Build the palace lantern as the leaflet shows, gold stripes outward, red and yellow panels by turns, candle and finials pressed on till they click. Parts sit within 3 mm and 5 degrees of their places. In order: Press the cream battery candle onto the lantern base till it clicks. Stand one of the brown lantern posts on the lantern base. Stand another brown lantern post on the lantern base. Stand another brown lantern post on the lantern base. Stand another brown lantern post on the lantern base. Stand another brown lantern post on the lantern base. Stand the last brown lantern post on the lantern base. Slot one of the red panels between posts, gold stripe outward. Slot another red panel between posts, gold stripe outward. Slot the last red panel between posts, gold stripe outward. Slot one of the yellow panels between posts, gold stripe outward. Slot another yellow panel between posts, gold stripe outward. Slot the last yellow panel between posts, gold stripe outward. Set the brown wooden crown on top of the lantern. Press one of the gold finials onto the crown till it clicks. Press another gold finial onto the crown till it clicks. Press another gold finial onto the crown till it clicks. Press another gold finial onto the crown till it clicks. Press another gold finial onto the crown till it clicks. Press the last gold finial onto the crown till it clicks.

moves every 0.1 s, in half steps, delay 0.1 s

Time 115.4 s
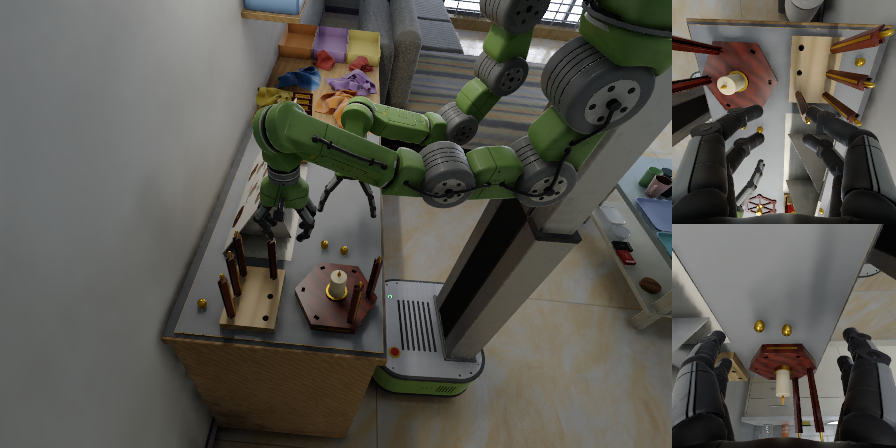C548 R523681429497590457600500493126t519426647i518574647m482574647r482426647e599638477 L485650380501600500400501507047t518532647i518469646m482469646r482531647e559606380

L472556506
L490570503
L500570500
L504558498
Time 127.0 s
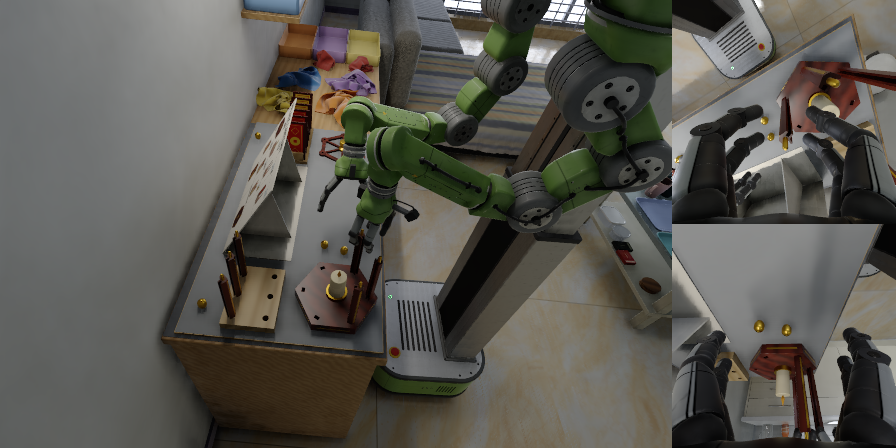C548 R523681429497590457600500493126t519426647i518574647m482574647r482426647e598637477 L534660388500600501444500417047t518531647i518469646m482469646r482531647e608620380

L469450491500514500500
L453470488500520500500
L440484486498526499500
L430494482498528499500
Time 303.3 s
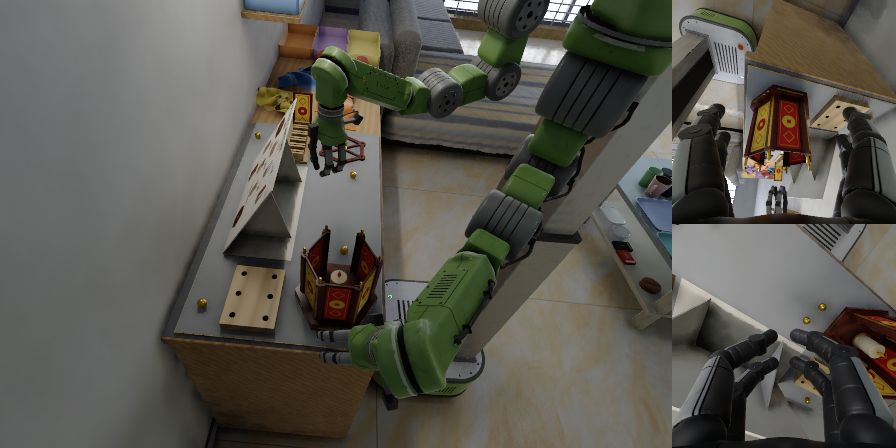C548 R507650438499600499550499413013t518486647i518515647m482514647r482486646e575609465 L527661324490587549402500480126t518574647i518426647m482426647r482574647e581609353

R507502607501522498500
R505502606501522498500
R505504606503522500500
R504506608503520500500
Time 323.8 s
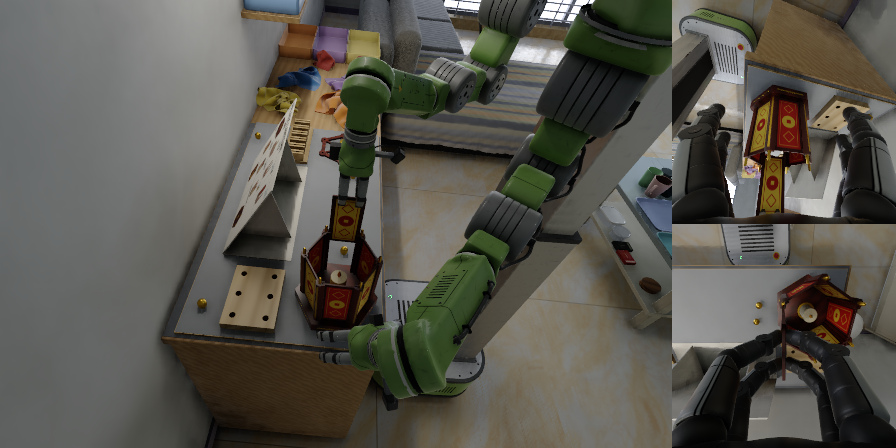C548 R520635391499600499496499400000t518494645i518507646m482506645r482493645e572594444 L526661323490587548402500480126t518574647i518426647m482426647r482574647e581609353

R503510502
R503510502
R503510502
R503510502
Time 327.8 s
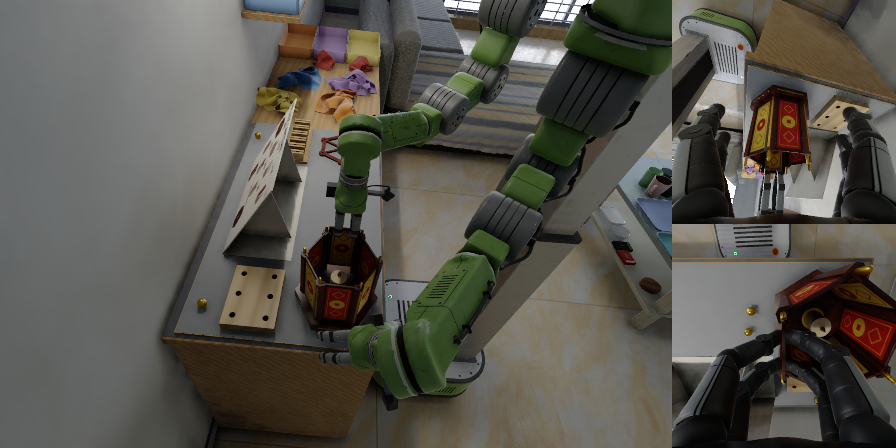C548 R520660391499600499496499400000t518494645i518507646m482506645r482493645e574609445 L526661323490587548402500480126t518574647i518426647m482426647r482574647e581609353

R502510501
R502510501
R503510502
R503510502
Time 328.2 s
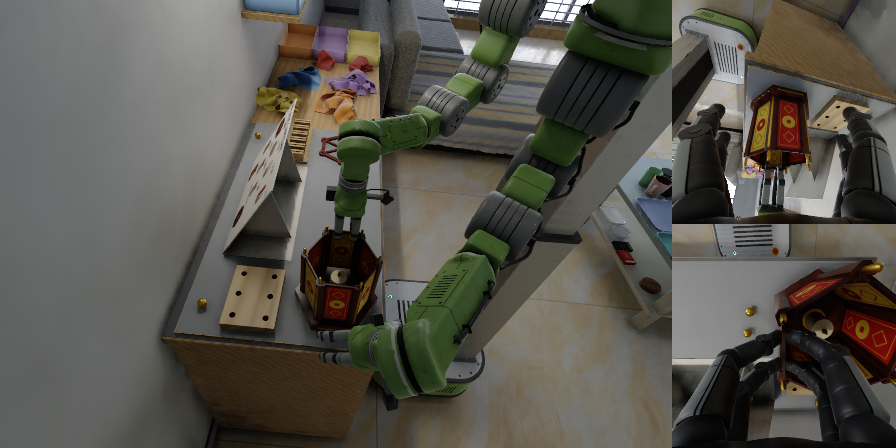C548 R520663391499600499496499400000t518494645i518507646m482506645r482493645e574610446 L526661323490587548402500480126t518574647i518426647m482426647r482574647e581609353

R503510502
R502508501
hold
R502502501
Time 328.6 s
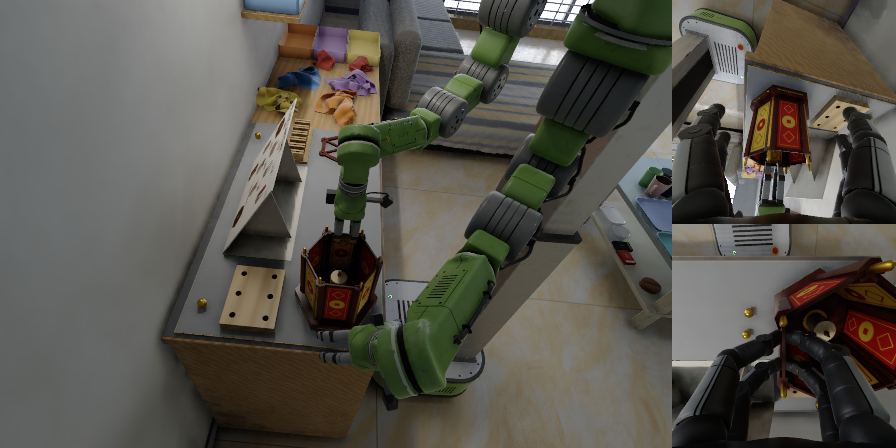C548 R520665391499600499496499400000t518494645i518507646m482506645r482493645e574612446 L526661323490587548402500480126t518574647i518426647m482426647r482574647e581609353

R503504502
R503504502
R503504502
R502498501
hold
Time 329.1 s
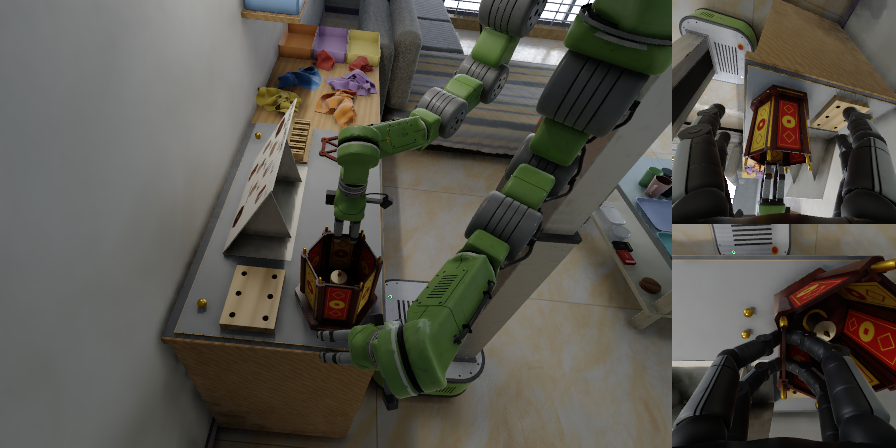C548 R520665391499600499496499400000t518494645i518507646m482506645r482493645e574612446 L527661324490587548402500480126t518574647i518426647m482426647r482574647e581609353

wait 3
Rt500529481i500460469m500460469r500539471
Rt500515492i500478488m500478488r500521489
Rt500499500i500499500m500499500r500501500
Ri500501500m500501500r500499500
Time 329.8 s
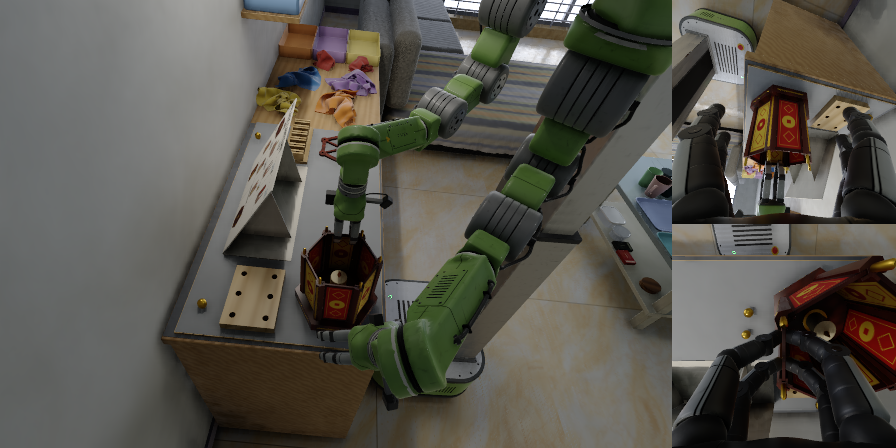C548 R520665391499600499496499400000t518493646i518507646m482506646r482492645e574612446 L526661323490587548402500480126t518574647i518426647m482426647r482574647e581609353

R503500502t500499500i500501500m500501500r500499500
Rt500499499i500501499m500501499r500499499
Rt500498499i500502499m500502499r500498499
Rt500497499i500503499m500503499r500497499
Rt500497500i500503500m500503500
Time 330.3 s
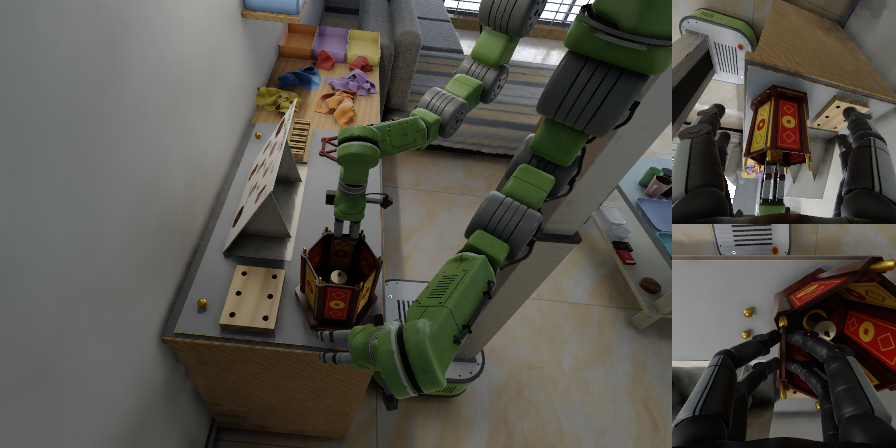C548 R520665391499600499496499400003t518490645i518510646m482509646r482489645e574612446 L526661323490587548402500480126t518574647i518426647m482426647r482574647e581609353

Rt500499500r500499500
Rt500499501i500502501m500503501r500499501
Rt500499501i500502501
Rt500498501r500499501
Rm500502501r500499501
Ri500501500
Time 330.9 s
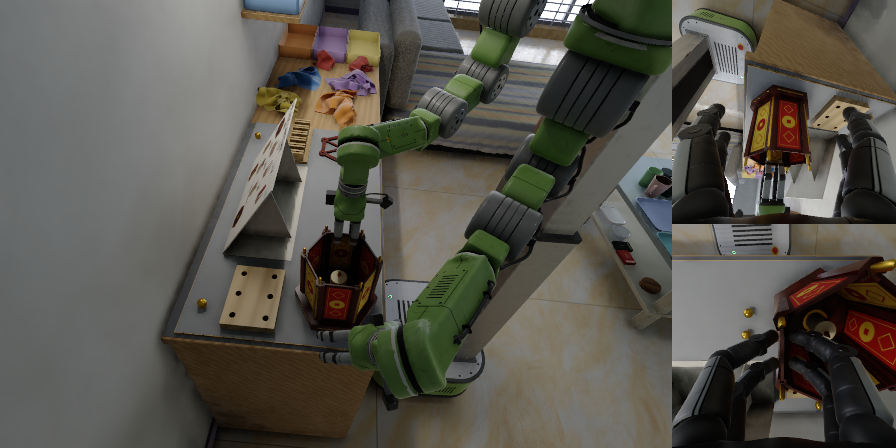C548 R520665391499600499496499400011t518487646i518514646m482513646r482486646e574612446 L526661323490587548402500480126t518574647i518426647m482426647r482574647e581609353

Rt500499500i500501500r500499500e498510499
R503486502t500493500i500507500m500507500r500494500
R502464501t500488500i500512500m500512500r500488500
R500438510t500484500i500516500m500516500r500484500
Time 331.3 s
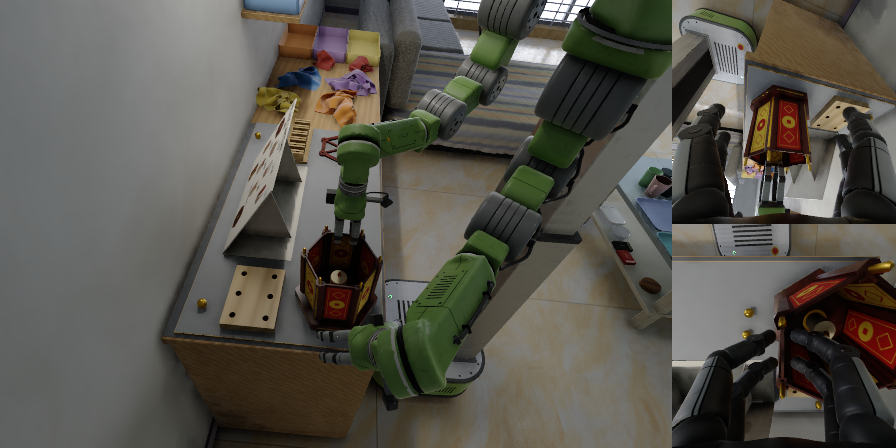C548 R520663391499600499496499400019t518482646i518517646m482517647r482483646e574613446 L526661323490587548402500480126t518574647i518426647m482426647r482574647e581610353

R499424524500498500500t500487500i500514500m500514500r500486500
R495436552500496500500
R487468581501494498500
R482494600501492498500
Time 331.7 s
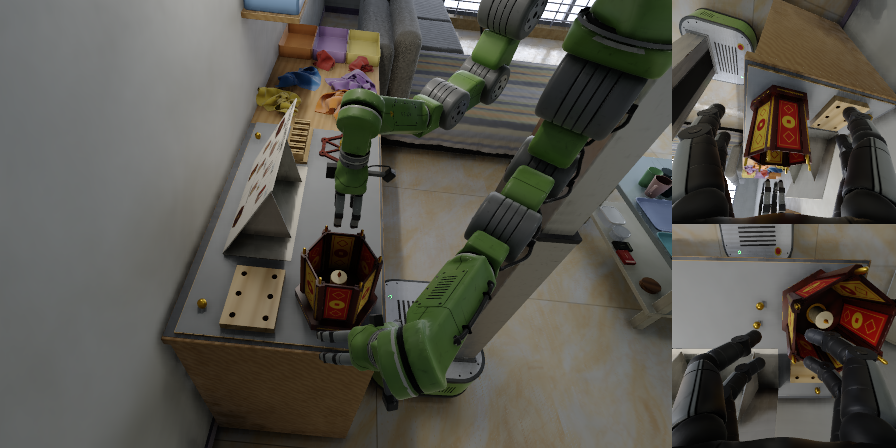C548 R519650398498600498498498400049t518467646i518532647m482532647r482468647e574607448 L526661323490587549402500480126t518574647i518426647m482426647r482574647e581610353

R482506606503490500500
R489512607503490500500
R498514606503490500500
R505520603503490500500
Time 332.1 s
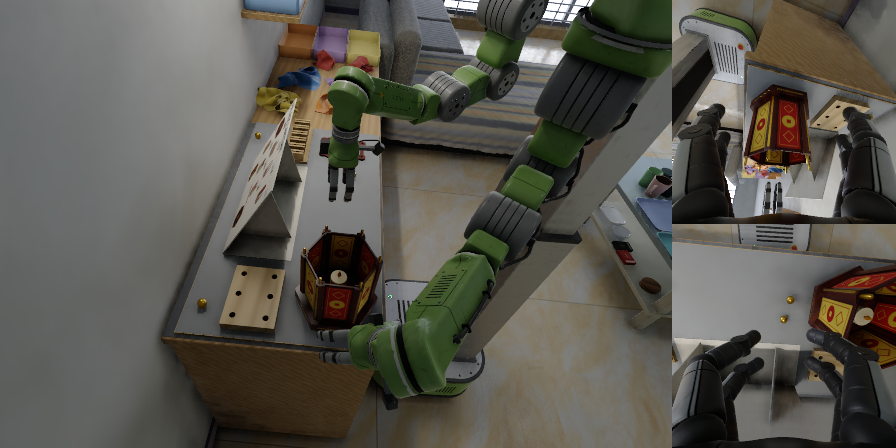C548 R515651420499600498505499400050t518467646i518533647m482533647r482467647e577608459 L526661324490587548402500480126t518574647i518426647m482426647r482574647e581610353

R508524603503490500500
R508526603503490500500e530524539
R508528603501488498500
R506532605501488498500
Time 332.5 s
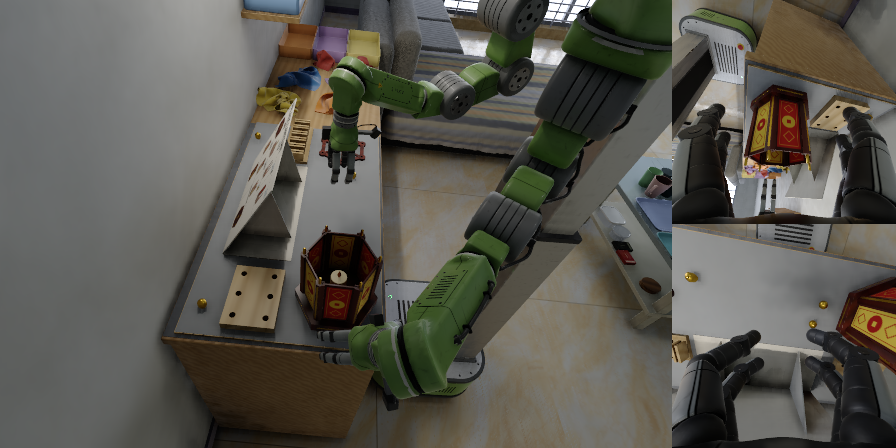C548 R516656441499600499513499401050t518467646i518533647m482533647r482467647e584612469 L527661323490587549402500480126t518574647i518426647m482426647r482574647e581610352

R506530605503490500500
R506528605503490500500e524520524 Le500498500
R508528606502490501500
R508528606502490501500
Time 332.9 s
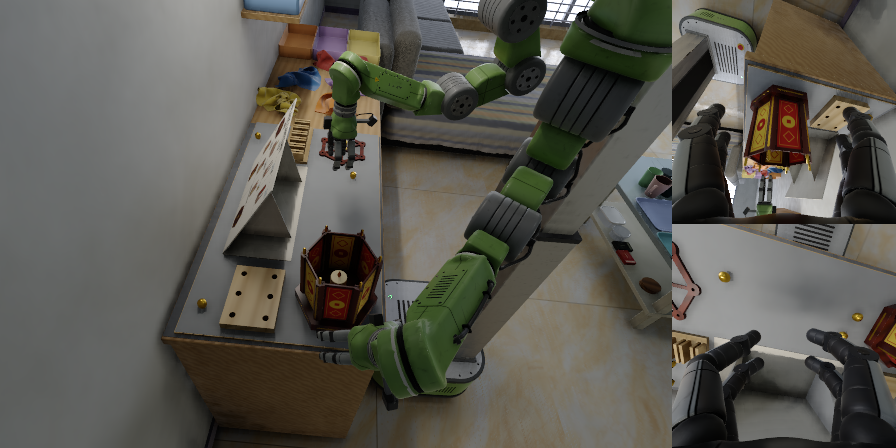C548 R517662463499600499520499402050t518467646i518533647m482533647r482467647e590616476 L527661323490587548402500480126t518574647i518426647m482426647r482574647e581610352

R509526604503488500500
R508528603503488500500
R507530600501490498500
R507532600501490498500
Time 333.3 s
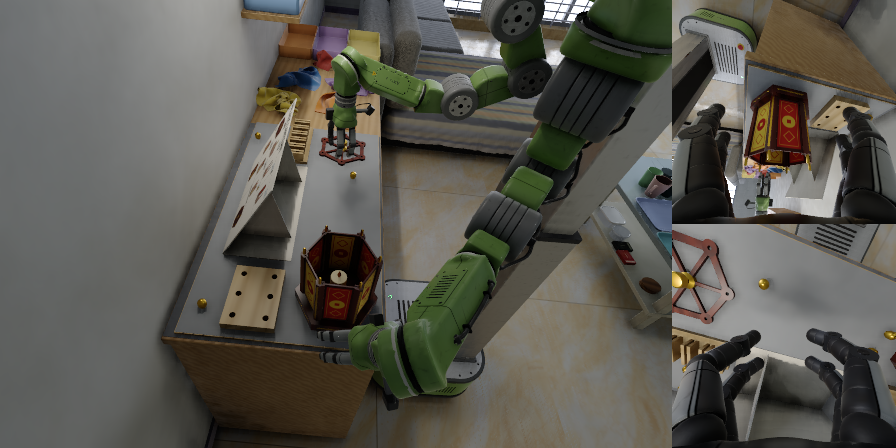C548 R518668484499600499528499404050t518467646i518533647m482533647r482467647e594618480 L527661323490587548402500480126t518574647i518426647m482426647r482574647e581610352

R507530600502490501500
R508532599502490501500
R512538597502492501500
R514540595502492501500
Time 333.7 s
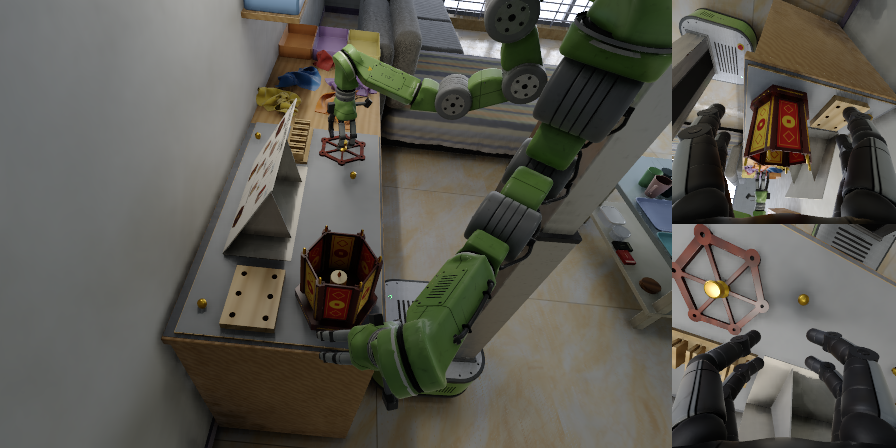C548 R520675505500600498535498406050t518467646i518533647m482533647r482467647e593620483 L526661324490587548402500480126t518574647i518426647m482426647r482574647e581610352

R515542594503492500500
R517542595503492500500e487504523
R516544592502494501500e486502527
R513540580502494501500
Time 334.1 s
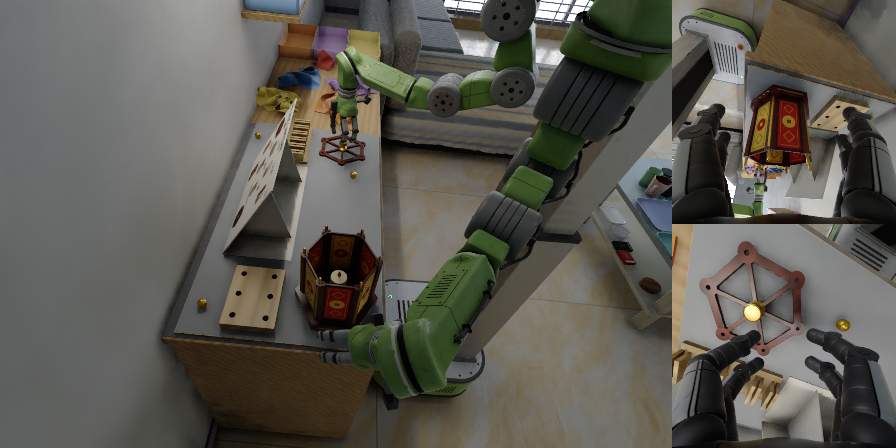C548 R523684525500600498541498409050t518467646i518533647m482533647r482467647e590622488 L526661324490587548402500480126t518574647i518426647m482426647r482574647e581610352

R511530563
R507516539503498502500
R503506515
hold
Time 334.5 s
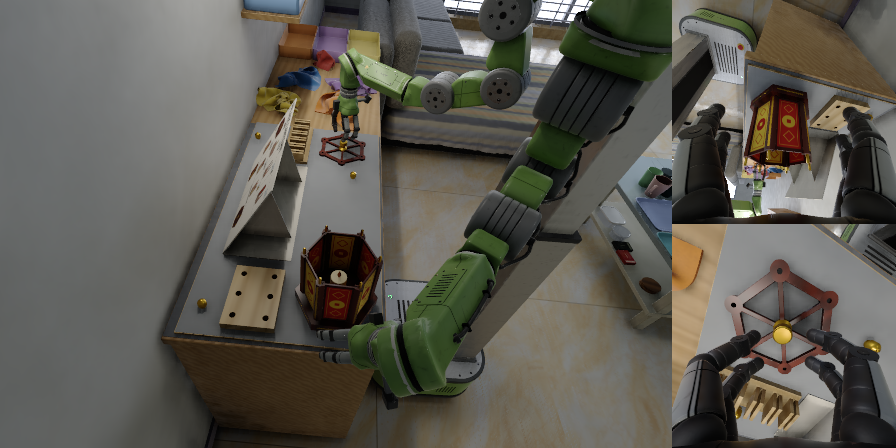C548 R524690537499600499543499410050t518467646i518533647m482533647r482467647e587623493 L526661324490587548402500480126t518574647i518426647m482426647r482574647e581610352

hold
R503500500
hold
hold
R500502500
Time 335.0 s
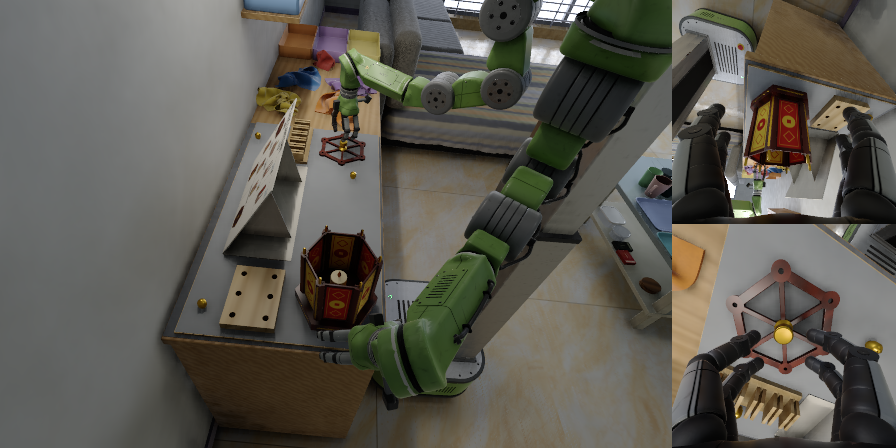C548 R524690536499600499543500410050t518467646i518533647m482533647r482467647e587623492 L526661324490587548402500480126t518574647i518426647m482426647r482574647e581610352

hold
hold
R502500501500498500500m500499500
R505506504t500505500i500495500m500495500r500505500
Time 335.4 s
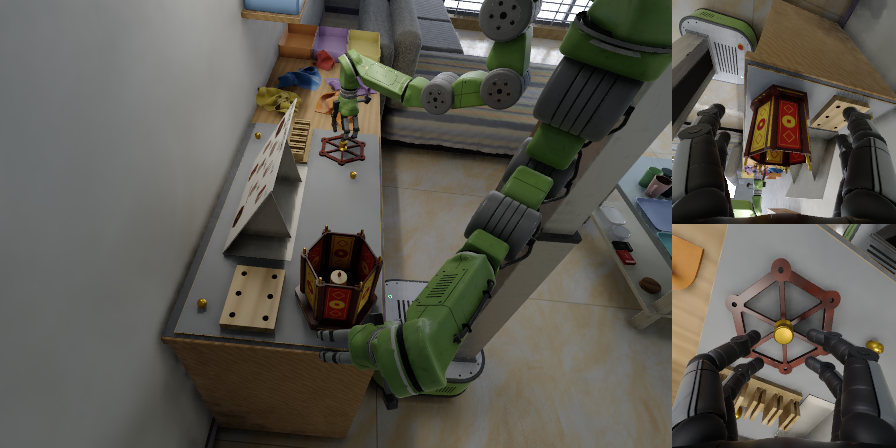C548 R524690536499600499543500410050t518467646i518533647m482533647r482467647e587623492 L526661324490587548402500480126t518574647i518426647m482426647r482574647e581610352

R506514505500498500500
R506522502500498500500i500495500m500494500r500505500
R504528501500498500500t500505500i500495500m500495500r500505500
R503532502t500508498i500489497m500488497r500511497
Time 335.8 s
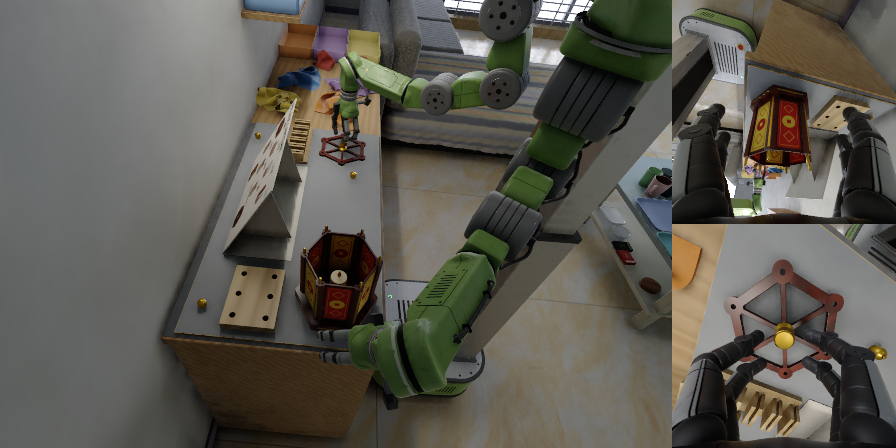C548 R525693537499600499544499410042t518471646i518529647m482529647r482471647e587624493 L526661324490587548402500480126t518574647i518426647m482426647r482574647e581610352

R503528502t500501500i500498500m500498500r500502500
R503522502t500505499i500492498m500492498r500508498
R502516501t500498501i500503501m500504501r500497501
R499508502
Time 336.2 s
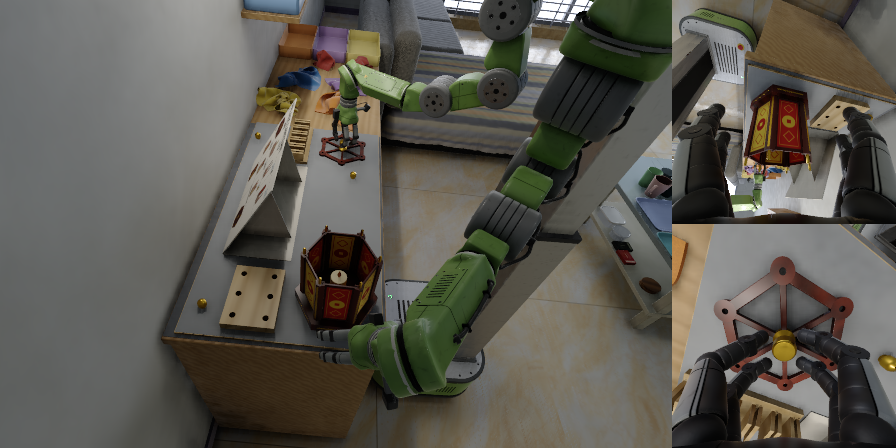C548 R525699537500600499545499411030t518476646i518522646m482522646r482478646e587626493 L526661324490587548402500480126t518574647i518426647m482426647r482574647e581610352

hold
R503500500i500502501r500498501
hold
Rt500502500i500498500m500498500r500502500
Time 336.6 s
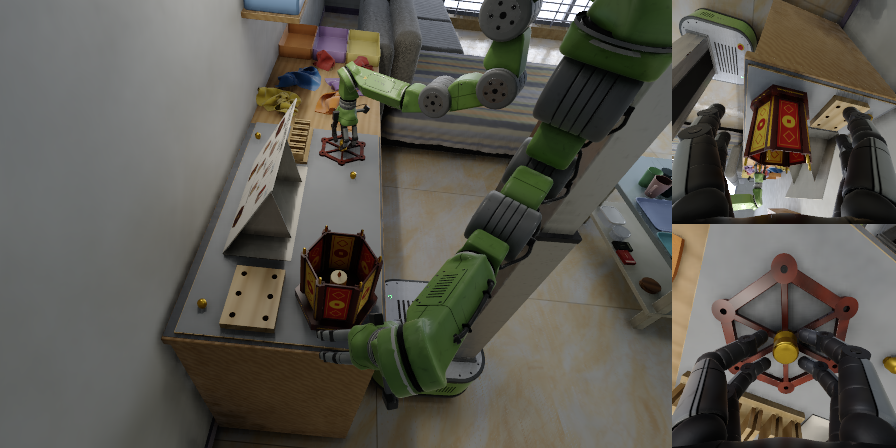C548 R525701537499600499545499411033t518475646i518525646m482525646r482476646e587626493 L526661324490587548402500480126t518574647i518426647m482426647r482574647e581610352

R502498501t500504500i500495500m500495500r500505500
Rt500504500
Rt500504500i500495500m500495500r500505500
Rt500504500i500495500m500495500r500505500
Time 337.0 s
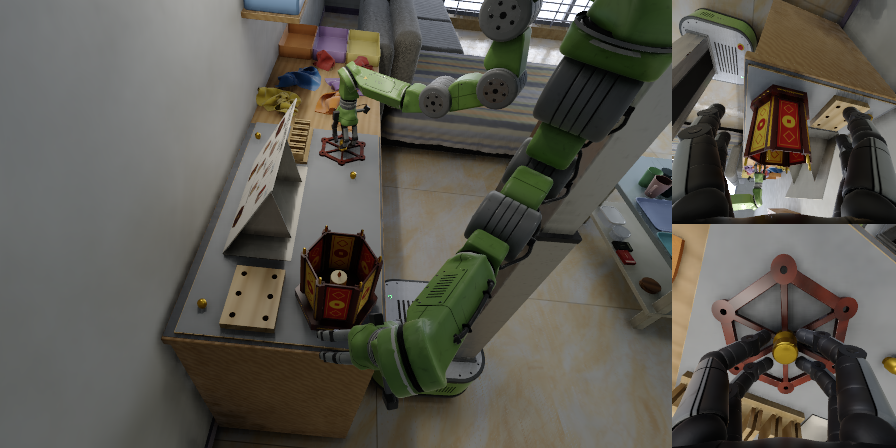C548 R525700537499600499545500411026t518479646i518521647m482521646r482479646e587626493 L526661324490587548402500480126t518574647i518426647m482426647r482574647e581610352

Rt500504500i500495500m500495500r500505500
Rt500504500i500495500m500495500r500505500
Rt500504500i500495500m500495500r500505500
Rt500504500i500495500m500495500r500505500
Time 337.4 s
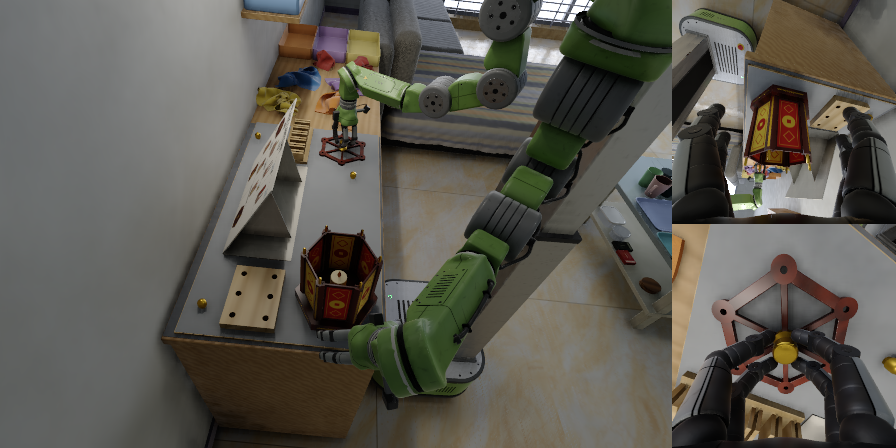C548 R525700537499600499545500411015t518484646i518515647m482515646r482485647e587626493 L526661324490587548402500480126t518574647i518426647m482426647r482574647e581610352

Rt500504500i500495500m500495500r500505500
Rt500504500i500495500m500495500r500505500
Rt500504500i500500499m500500499r500501500
Rt500503498i500493497m500494497r500506497
Rt500511495i500481491m500482491r500518491
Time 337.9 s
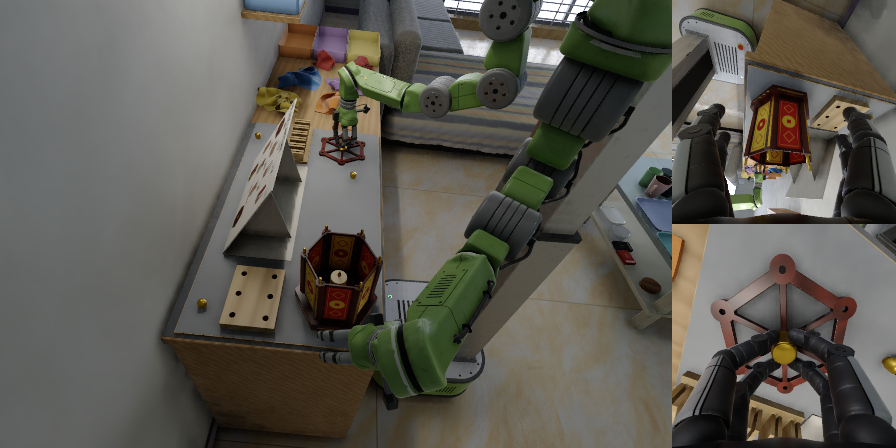C548 R525700537499600499545500411007t518489647i518512647m482512647r482489647e587626493 L526661324490587548402500480126t518574647i518426647m482426647r482574647e581610352

Rt500518490i500470484m500471484r500528484
Rt500520489i500470482m500472483r500528483
Ri500472483m500473484r500528483
Rt499516491
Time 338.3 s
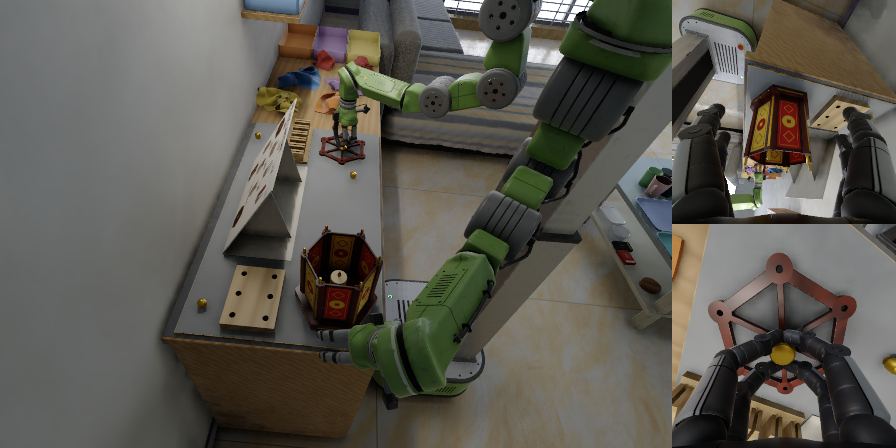C548 R525701537499600499545500411000t520494644i518506644m482504644r482493645e587626493 L526661324490587548402500480126t518574647i518426647m482426647r482574647e581610352

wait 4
R502476501
R501454498
R501430496
R501418486
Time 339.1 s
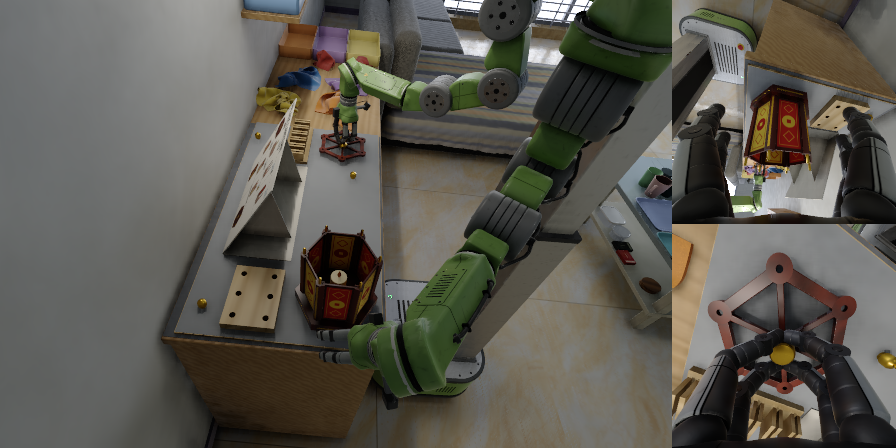C548 R525696537499600499545500411000t520494644i518506644m482504644r482493645e587625493 L526661324490587548402500480126t518574647i518426647m482426647r482574647e581610352

R497428459500498500500
R492452430500496500500
R492468414500494497500
R493472410498494499500
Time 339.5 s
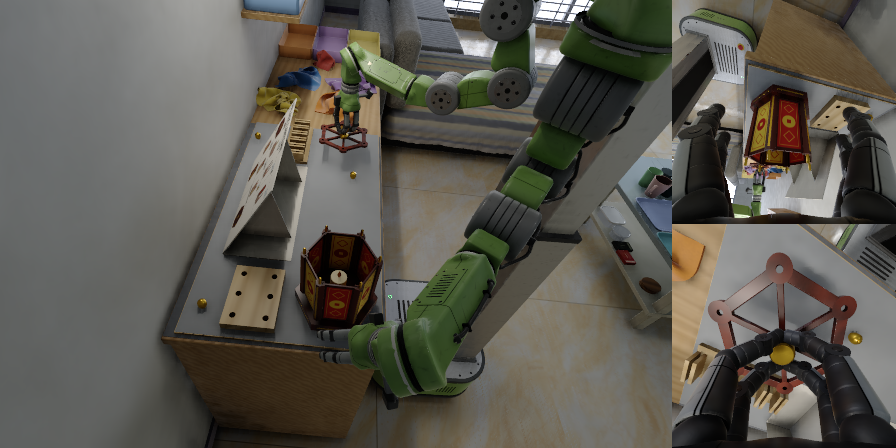C548 R524682529499600500546501411000t520494644i518505644m482504644r482493645e590621489 L527661324490587548402500480126t518574647i518426647m482426647r482574647e581610352

R491474406498494499500
R490474403498494499500
R492472404498494499500e509486482
R492470407e507484485
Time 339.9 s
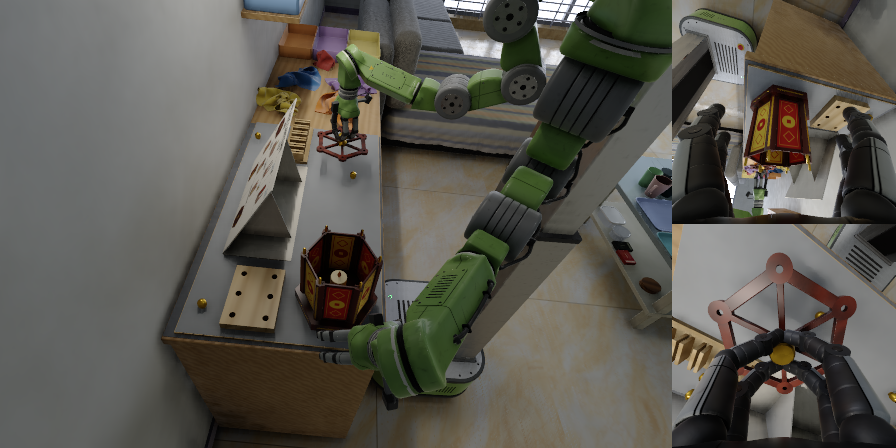C548 R521676509500600500550501413000t520494644i518505644m482504644r482493645e594620483 L526661324490587548402500480126t518574647i518426647m482426647r482574647e581610352

R491470406497494500500
R489470404497492500500
R491466409498492499500
R490460413500490500500e484496488
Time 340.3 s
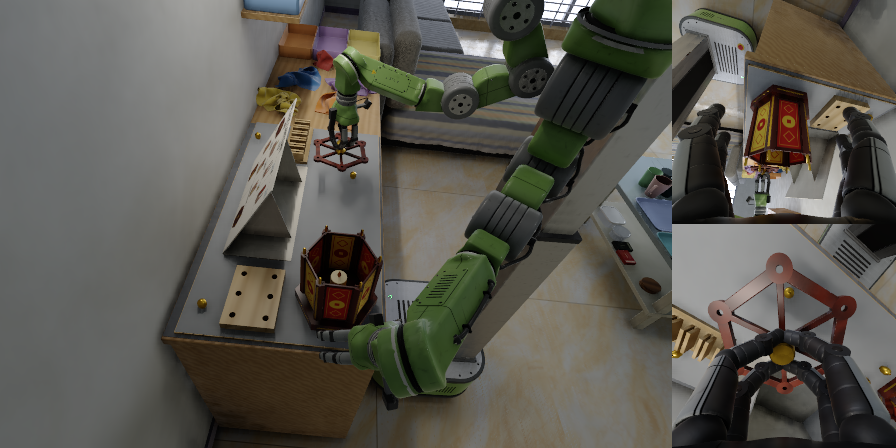C548 R519670489500600500554500416000t520494644i518505644m482504644r482493645e595618480 L526661324490587548402500480126t518574647i518426647m482426647r482574647e581609352

R492458414499488502500
R494458414497488500500
R499456415497490500500e477488484
R500456416498490499500e475488480
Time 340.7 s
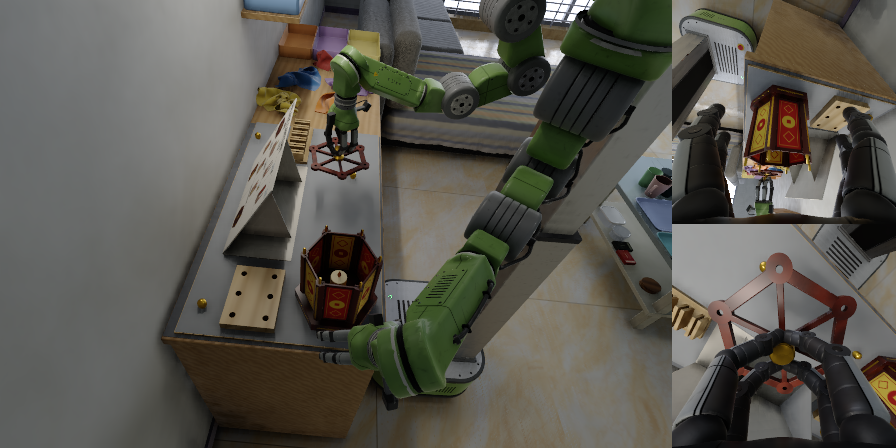C548 R517661470499600501560501420000t520494644i518505644m482504644r482493645e592616477 L526661324490587548402500480126t518574647i518426647m482426647r482574647e581610352

R499456415498488499500
R497456413498488499500
R497460413497488500500
R497462413497488500500
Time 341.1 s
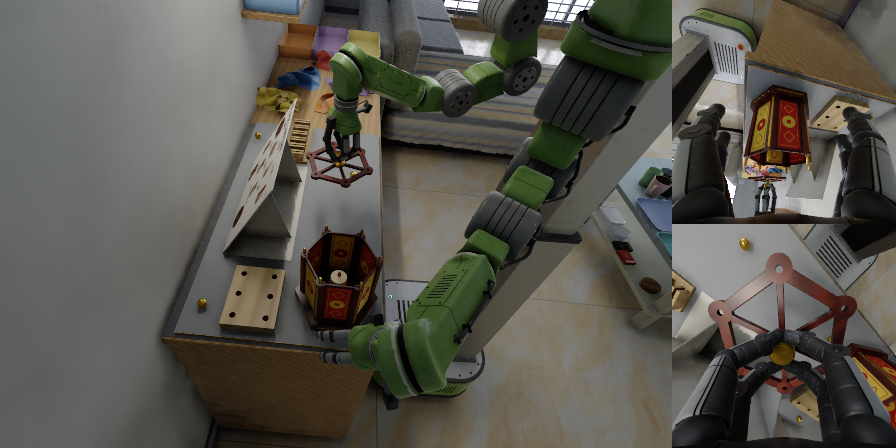C548 R516652451500600501566501425000t520494644i518505644m482504644r482493645e586612473 L526661323490587548402500480126t518574647i518426647m482426647r482574647e581610352

R501468412497488500500
R505472407499486502500
R511476406500486500500
R512480408498488499500
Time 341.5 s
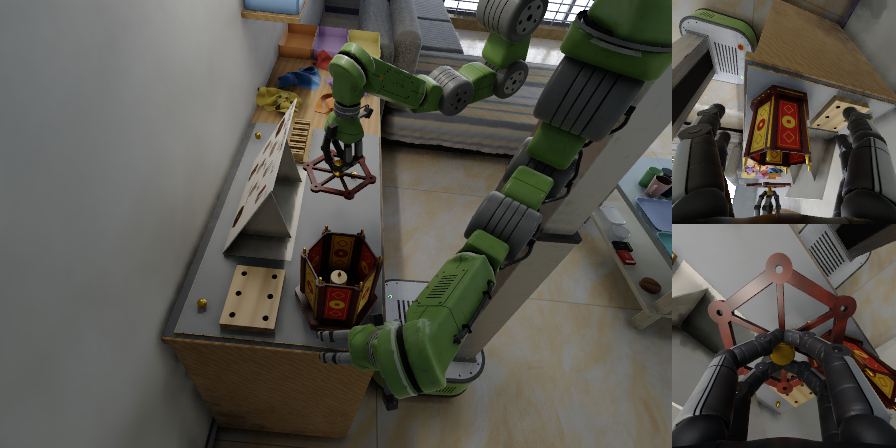C548 R516646431500600500573500432000t520494644i518505644m482504644r482493645e581608465 L526661323490587548402500480126t518574647i518426647m482426647r482574647e581610353

R509486408497490500500e476484456
R504494408497492500500e476482453
R501498409499494502500e474482449
R501500409499494502500
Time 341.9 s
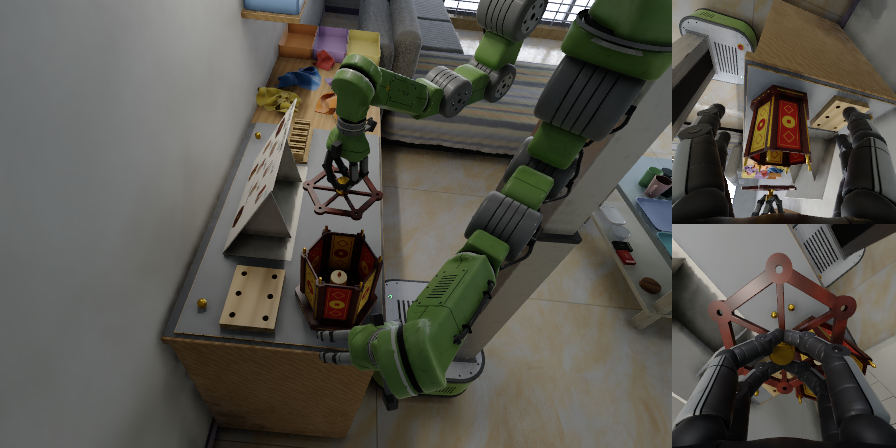C548 R517643411501600501578500438000t520494644i518505644m482504644r482493645e575603455 L526661323490587548402500480126t518574647i518426647m482426647r482574647e581609353

R504500408496492502500
R507502408496492502500
R508506407
R505508410499496502500
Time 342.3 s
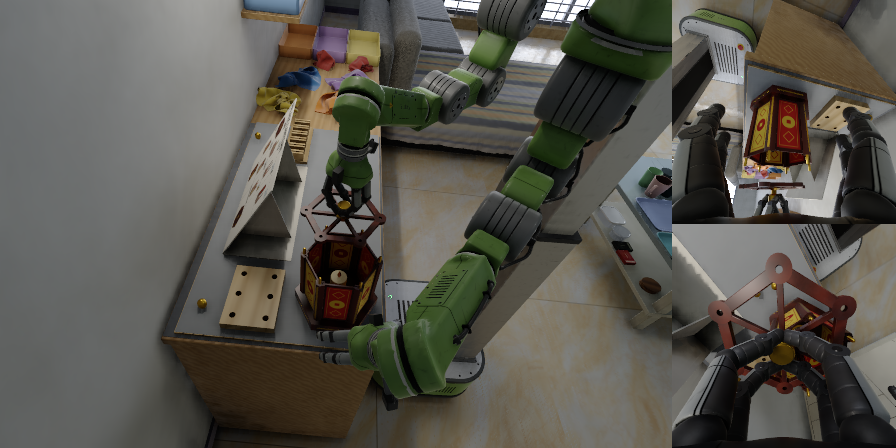C548 R518644390500600501581500442000t520494644i518505644m482504644r482493645e570601442 L526661323490587548402500480126t518574647i518426647m482426647r482574647e581609353

R506510425
R507512447496498502500
R504510475
hold
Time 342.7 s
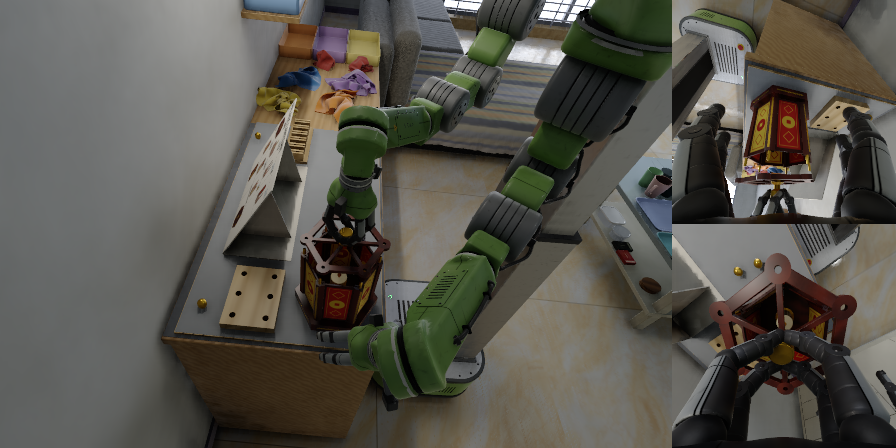C548 R519646374500600501583500444000t520495643i518505644m482503644r482493645e567599431 L526661323490587548402500480126t518574647i518426647m482426647r482574647e581609353

hold
hold
hold
hold
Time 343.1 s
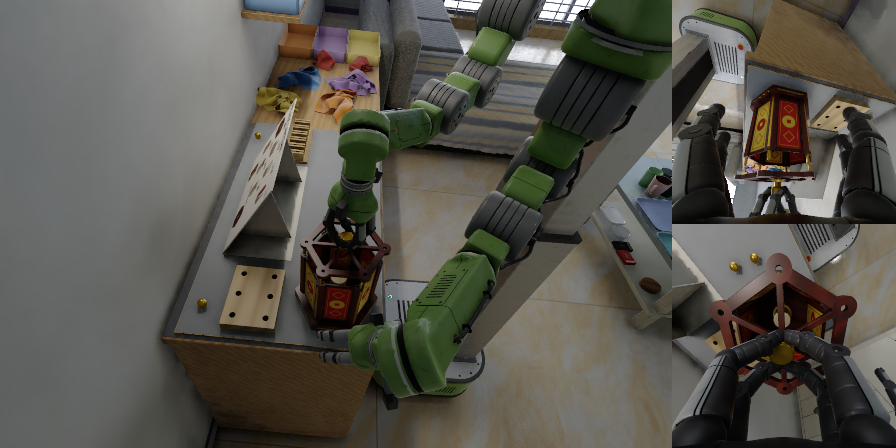C548 R519647373500600499583500444000t519495643i518505644m482503644r482493645e567600431 L526661324490587548402500480126t518574647i518426647m482426647r482574647e581609353

hold
R500498503
hold
R502498504
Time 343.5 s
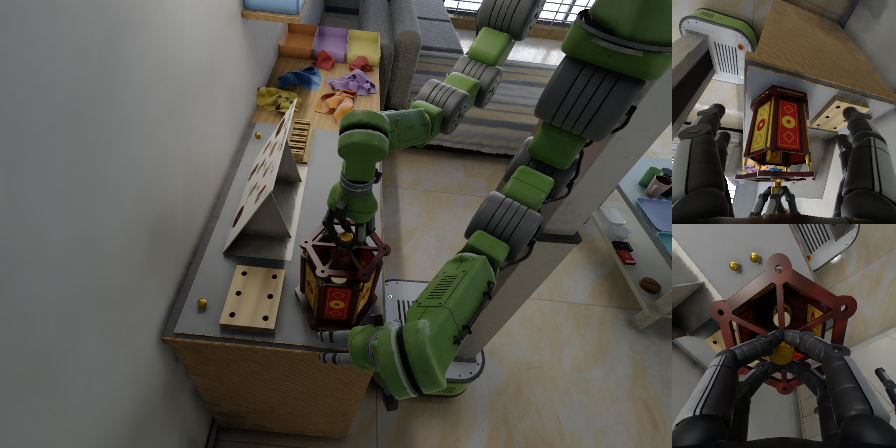C548 R519647373500600499583500444000t519495643i518505644m482503644r482493645e567600431 L526661323490587548402500480126t518574647i518426647m482426647r482574647e581609353

hold
hold
R504504501502500501500
R503508500
